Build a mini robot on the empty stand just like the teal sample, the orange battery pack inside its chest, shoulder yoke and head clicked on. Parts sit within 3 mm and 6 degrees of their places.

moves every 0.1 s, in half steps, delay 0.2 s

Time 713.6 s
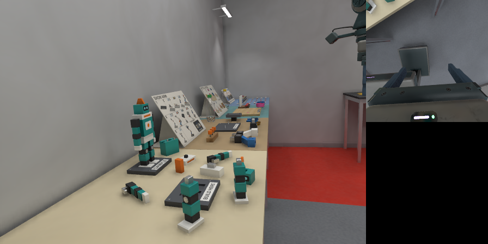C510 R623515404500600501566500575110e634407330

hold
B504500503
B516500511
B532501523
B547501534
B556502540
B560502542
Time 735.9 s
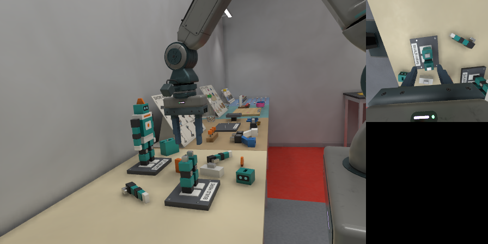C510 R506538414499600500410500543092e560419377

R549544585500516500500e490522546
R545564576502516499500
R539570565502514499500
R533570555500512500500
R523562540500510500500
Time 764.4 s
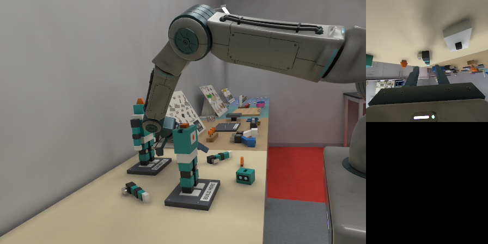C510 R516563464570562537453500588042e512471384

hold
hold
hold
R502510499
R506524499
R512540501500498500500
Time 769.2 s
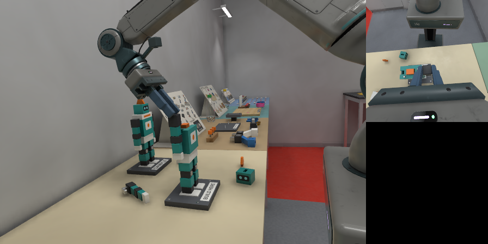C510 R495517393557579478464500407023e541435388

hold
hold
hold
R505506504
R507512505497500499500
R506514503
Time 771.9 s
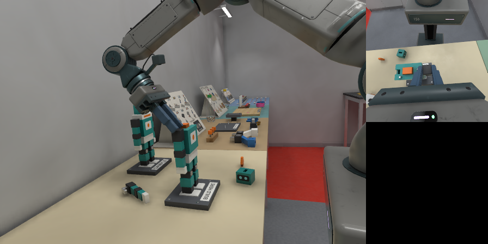C510 R496526394558578477464500407042e540440395

R501500502
R501488502
R497476504503504501500
R480470513517524498500
R461476525531546495500
R452490530541562492500
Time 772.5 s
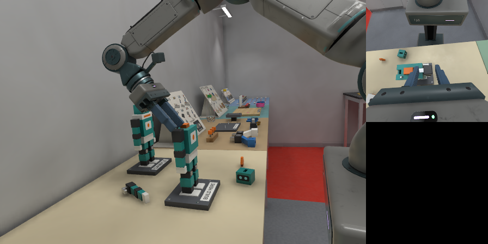C510 R496523394557579477462501408042e541439394

R453502531545568490500
R457510530546572489500
R457514530546574489500
R458516527545574490500
R459520529542574489500
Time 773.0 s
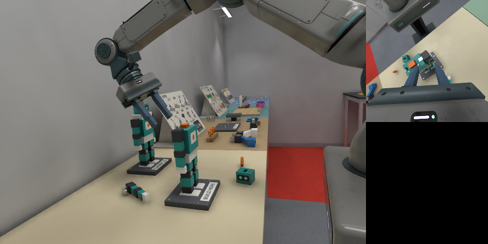C510 R484522402551583476421534449042e534443391

R460526528540576490500
R460530528540576490500
R463530524539576488500
R463532524537578489500
R465536523536578490500
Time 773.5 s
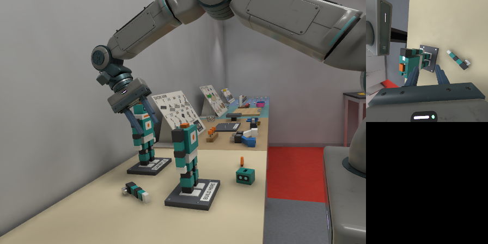C510 R474528409543587476415548523042e526451390

R466536522533578489500
R466538522532580488500
R466540522530580489500
R468540521530580489500
R469540519528580490500
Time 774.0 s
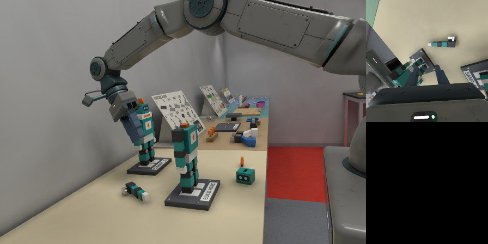C510 R465537415535590475459539583042e520461390

R471540518528582490500
R472542519526582489500
R472542519523582488500
R472544519521582489500
R474546518521582489500
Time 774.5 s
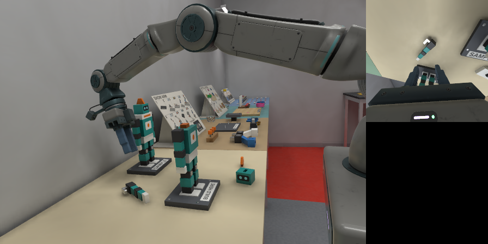C510 R458548420526593475529517594042e515472391

R474548516519578490500
R480550513512556493500
R487544509507532496500
R494530506
R496516502
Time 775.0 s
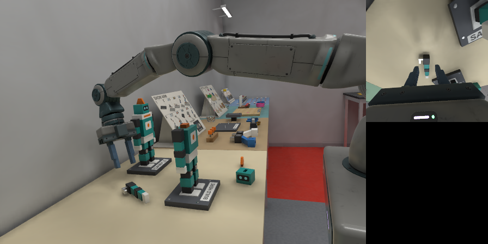C510 R451560424519595475579501561042e512483392

R500506500
R502504499
hold
hold
hold
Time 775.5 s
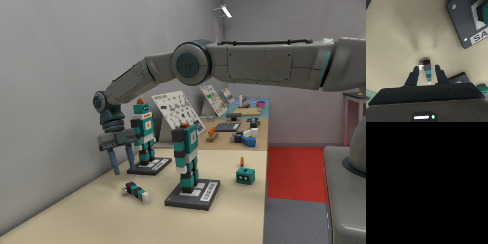C510 R451563424519595475581500559042e512485393

R500510500500502500500
R501524497
R504540495
R507548492
R505546493
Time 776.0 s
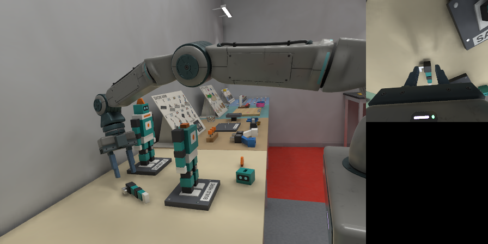C510 R451568423518595475581500558042e512487392

R503536494
R503520496
R504510498
hold
hold
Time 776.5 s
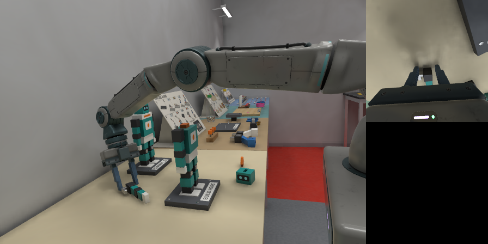C510 R452575422518595475581500559042e511489392

R500498500501500502471
hold
R500500500500500500500
hold
hold
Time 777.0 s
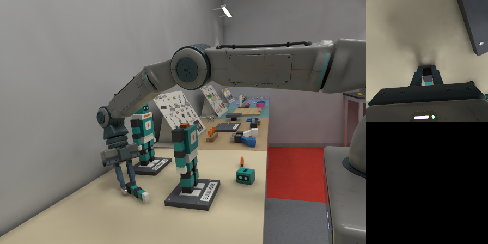C510 R452575422518595475581500559023e511488392

R500500500
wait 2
R500484500
R501464502501500502500
R504438503506496515500
R509424504510492531500
R517414507516486543500
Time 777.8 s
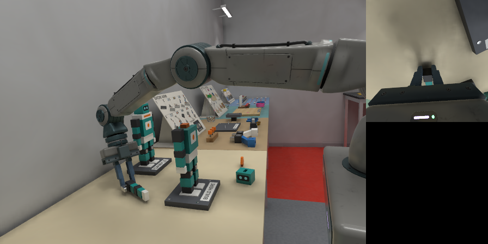C510 R452571422517596476581501559023e512480391

R526416511520484551500e575336472
R534418514525482557500e594344477
R543416513531480558500e617358490
R548422513532482553500
R544436511528486544500
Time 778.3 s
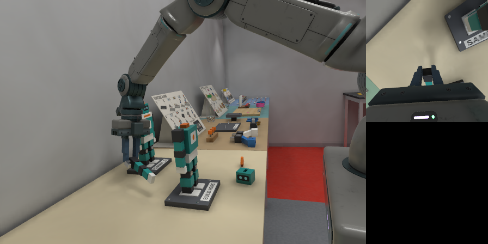C510 R458550425477597492567521571023e533440386

R537448510524488537500
R533454512524490533500
R532460510522492529500
R531466508520492526500
R529468507519492524500
